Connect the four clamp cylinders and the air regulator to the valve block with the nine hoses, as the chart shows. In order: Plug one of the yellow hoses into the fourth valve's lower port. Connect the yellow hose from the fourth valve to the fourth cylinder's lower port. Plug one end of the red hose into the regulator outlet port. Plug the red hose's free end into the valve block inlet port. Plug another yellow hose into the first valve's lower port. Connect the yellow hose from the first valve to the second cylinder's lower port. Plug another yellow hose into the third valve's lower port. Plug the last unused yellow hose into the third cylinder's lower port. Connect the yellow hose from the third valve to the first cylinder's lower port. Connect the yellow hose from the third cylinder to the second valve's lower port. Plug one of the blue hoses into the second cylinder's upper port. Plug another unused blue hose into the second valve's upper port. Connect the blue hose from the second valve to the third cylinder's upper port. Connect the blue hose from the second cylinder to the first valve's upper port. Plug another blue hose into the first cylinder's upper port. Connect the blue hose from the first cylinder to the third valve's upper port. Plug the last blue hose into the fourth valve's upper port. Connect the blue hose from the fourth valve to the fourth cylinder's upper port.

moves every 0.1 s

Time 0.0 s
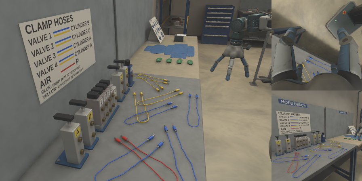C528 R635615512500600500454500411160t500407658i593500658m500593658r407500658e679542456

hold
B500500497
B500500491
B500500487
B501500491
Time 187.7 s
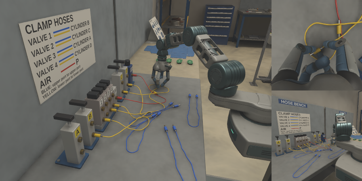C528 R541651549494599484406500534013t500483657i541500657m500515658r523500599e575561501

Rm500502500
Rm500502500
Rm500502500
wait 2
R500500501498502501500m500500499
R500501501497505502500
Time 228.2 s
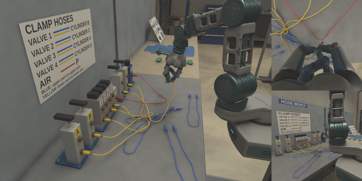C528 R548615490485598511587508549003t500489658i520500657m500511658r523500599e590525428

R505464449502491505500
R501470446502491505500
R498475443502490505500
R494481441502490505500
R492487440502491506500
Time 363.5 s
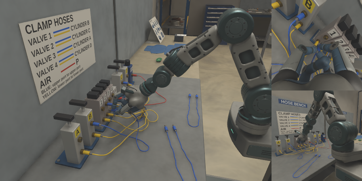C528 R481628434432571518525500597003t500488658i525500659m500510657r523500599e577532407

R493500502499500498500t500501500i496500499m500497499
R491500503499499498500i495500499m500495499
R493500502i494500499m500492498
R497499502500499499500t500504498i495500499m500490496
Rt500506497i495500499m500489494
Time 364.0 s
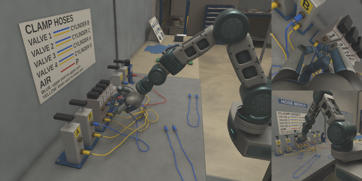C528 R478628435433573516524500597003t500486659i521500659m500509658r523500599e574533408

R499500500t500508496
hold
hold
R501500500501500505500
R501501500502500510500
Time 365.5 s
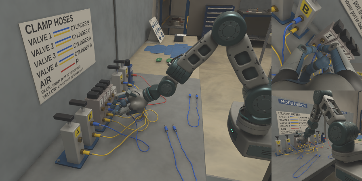C528 R479628436419555519523500597003t500487658i521500659m500509657r523500599e574535410

R498500501499502498500
R497501500
R496500501
R496500501
R497500501
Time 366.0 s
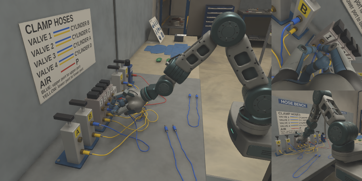C528 R477628436420556520525500597003t500487658i521500659m500509657r523500599e573535409

R497500501
R497500501
hold
hold
hold
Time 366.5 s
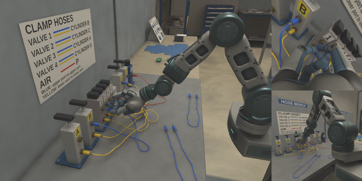C528 R476628436420556520525500597003t500487658i521500659m500509657r523500599e572536409

R499500501
R497500501
R496500501
R496499501
R496499502t500502499m500499499
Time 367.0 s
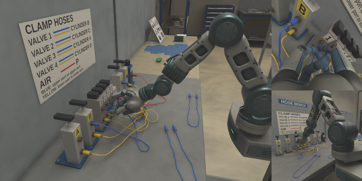C528 R475628436420557520525500597003t500487658i520500659m500509657r523500599e572536409

R496500502t500503498m500498498
R496500501t500505498m500498498
Rt500506497m500497497
Rt500508496m500495496
Rt500508496m500492495
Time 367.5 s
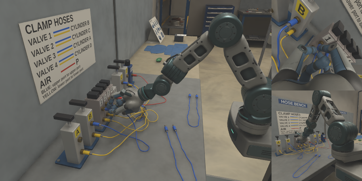C528 R474628437420556520525500597003t500488657i520500659m500510656r523500599e571536410

hold
Rt500504500m500492497
Rt500506500m500490496
Rt500509499
Rt500511497m500488494
Rt500512494m500486492
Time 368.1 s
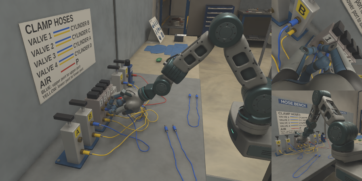C528 R475628436420557520524501597002t500490660i521500659m500511658r523500599e571536410

R498500502t500511492m500486492
hold
hold
Rt500501499m500493496
Rt500502498m500490494
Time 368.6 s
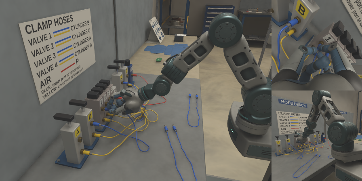C528 R474628436420556520525500597003t500489658i520500659m500511658r523500599e571536410

Rt500504497m500487493
Rt500506496m500486492
Rt500509496
Rt500512495m500486492
R497499501
R495499502
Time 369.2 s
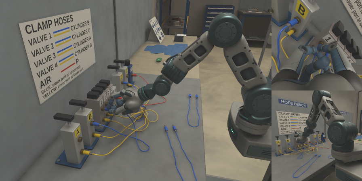C528 R474628436420556520525500597002t500489658i520500659m500510657r523500599e571536410

R494499502t500502499m500495497
R492499503t500504498m500491495
R491499503t500506497m500488493
R491499504t500508496m500486492
R490499504t500510495
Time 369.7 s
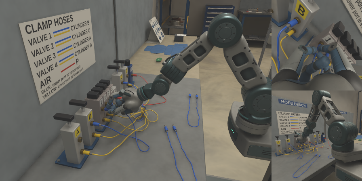C528 R474628437420557520524500597002t500488658i520500658m500510657r523500599e570536410

R489499504t500512494
R489499504
R491499503
hold
hold
R496498502
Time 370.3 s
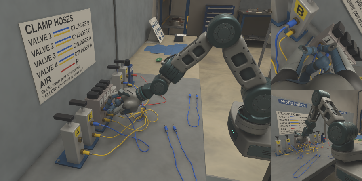C528 R472628437420557520525501597002t500489658i520500658m500510657r523500599e570537410

R499498501
R502498500
R504499500
R504499500t500503499m500492496
Rt500505498m500488494
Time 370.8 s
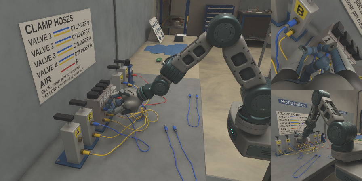C528 R473628437420556520525500597003t500488658i521500659m500510657r523500599e570536410

Rt500507497m500486492
Rt500510495
Rt500512494m500486492
Rt500491499i499500500m500506500
Rt500491499i499500500
Rt500491499i499500500m500506500
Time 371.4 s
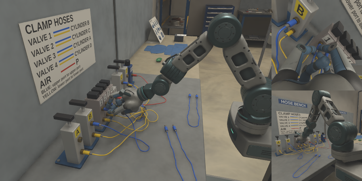C528 R474628437420556520525500597011t500482658i520500659m500513657r523500599e571536410

Rt500493501i501500500m500506500
Rt500499500i501500500m500504500
Rt500502501
Rt500504500
Rm500500501
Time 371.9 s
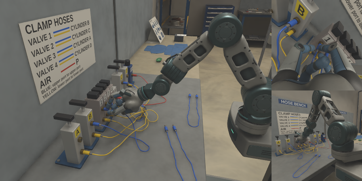C528 R474628437420556520525500597020t500480658i521500659m500518657r523500599e571536410

Rt500502499
hold
hold
R507490498
R517481496499501499500
R532476494492506495500
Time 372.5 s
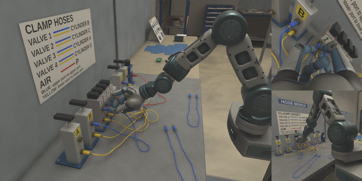C528 R477624436420557520525501597017t500482657i521500659m500518658r523500599e575533408

R542478494484512490500
R546486495479518486500
R545494495477521484500
R543500496478523483500
R543504497479525482500
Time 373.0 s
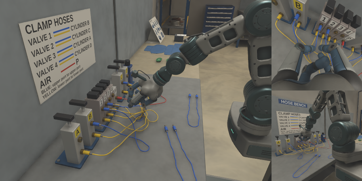C528 R500618433442579518556523580017t500482657i521500659m500518658r523500599e594525401

R543507497481527482500
R543510497483528482500
R543515497486528481500
R543519497488529481500
R541525497490529481500
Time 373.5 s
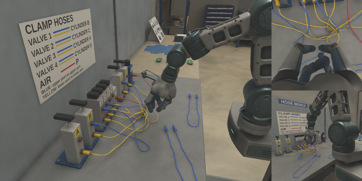C528 R524625431477597512592517535017t500482657i521500659m500518658r523500599e596525401

R539530497492528482500
R527533498495520486500
R514533499498510492500
R505526500e484509504
R502518500
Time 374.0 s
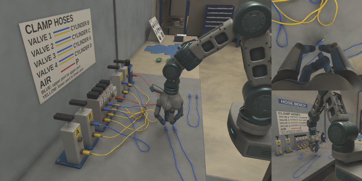C528 R536641430500600508600499506017t500482657i521500659m500518658r523500599e586528404

R501509499
hold
hold
hold
Ri506500499
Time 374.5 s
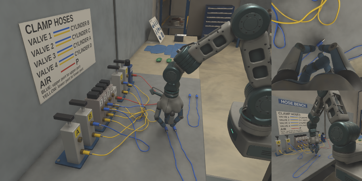C528 R536643429500600508600500506017t500482657i521500659m500518658r523500599e585529404

hold
Ri506500499
Ri506500499
Ri506500499
Ri507500500
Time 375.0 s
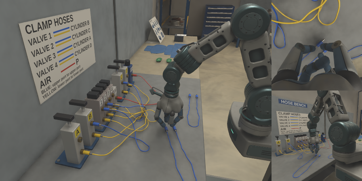C528 R536643430500600508600500506017t500482657i530500657m500518658r523500599e585529404

Ri509500500
Ri509500500
hold
hold
hold
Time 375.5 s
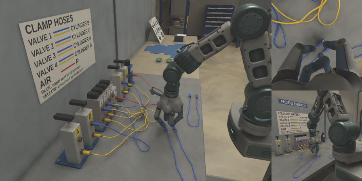C528 R536643430500600508600500506017t500482657i540500657m500518658r523500599e585529404

R499505501500501500500
R499511502
R499515502500501500500
R499517501
R500514500
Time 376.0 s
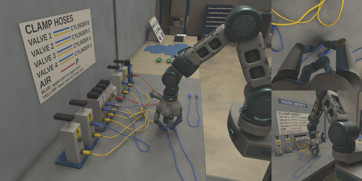C528 R536649430500600508600500505017t500482657i541500657m500518658r523500599e581531406

R500510500
R500505500
R500503500
hold
Ri501500501
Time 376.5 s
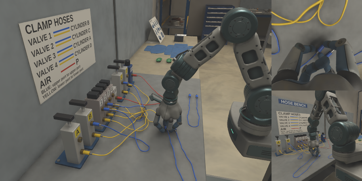C528 R536652430500600509600500505017t500482657i541500657m500518658r523500599e579532407

hold
hold
Rt500507500m500495500
Ri501500501m500494500
Rm500493500
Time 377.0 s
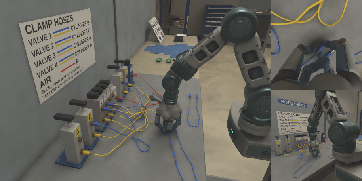C528 R536652430500600509600500505007t500488658i541500658m500514658r523500599e579532407

Rm500493498
Rm500491497
Rm500489496
Rt500502499i499500500m500489495
Rt500504498m500487493
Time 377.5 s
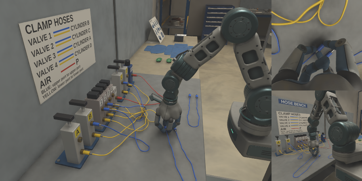C528 R536652430500600509600500505004t500486659i542500658m500508657r523500599e579532407

Rt500507497i498500499m500489494
Rt500510496i497500499m500490494
hold
hold
Rt500502498i499500500m500498498
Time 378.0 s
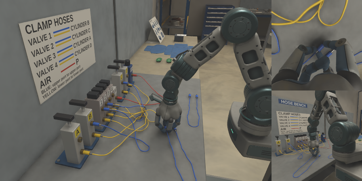C528 R536652430500600509600500505003t500487659i541500657m500509657r523500599e579532407

R500499500m500497497
R500496500t500504497m500494496
R500492500t500506496m500492495
R500481500t500507496m500490494
R500471501t500508497m500489495
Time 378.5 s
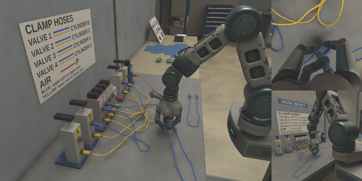C528 R536646430500600508600500505003t500487657i541500657m500509656r523500599e582531406

R500471501
R500478500
R500489500
hold
hold
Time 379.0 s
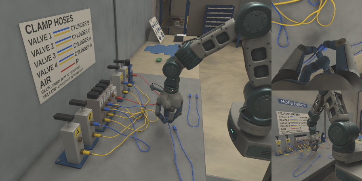C528 R536638430500600508600500505003t500488658i541500657m500510657r523500599e588528404

hold
Rt500501500i494500500m500497499
Ri494500502m500495498
Rt500503498i494500501m500493496
Rt500505497i494500501m500491494
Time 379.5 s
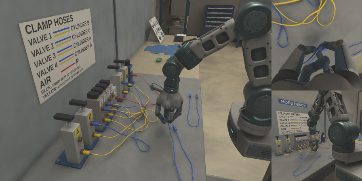C528 R536638430500600508600500505004t500486658i535500659m500509657r523500599e588528404

Rt500507496i491500500m500490494
Rt500509496i492500500m500489493
Rt500510495i491500499m500487493
R500499500
hold
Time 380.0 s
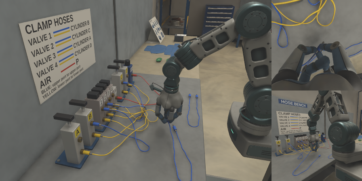C528 R536638430500600508600500505003t500487658i526500659m500509657r523500599e588528404

hold
hold
R498489498500499501500
R494477494500496503500
R481472483502488507500
